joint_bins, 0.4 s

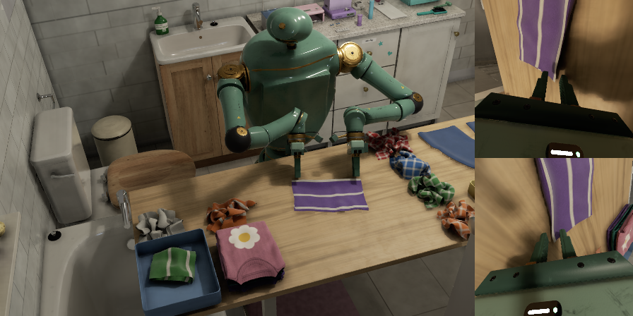R joints 92 16 -109 133 97 -140 100, 395 -80 33, 57 -18 -80, 76 -25 60, 24. L joints 58 46 -71 136 53 -99 3, 463 128 33, 61 -19 -77, -73 24 -64, 24. Torso joints 239. Base. Camera 1736 -584 1243, -77 16 -62, 26 96 -7

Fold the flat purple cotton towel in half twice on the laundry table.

129 148 165 132 150 151 82 55 155 119 136 128 202 83 154 55 128 128 128 128
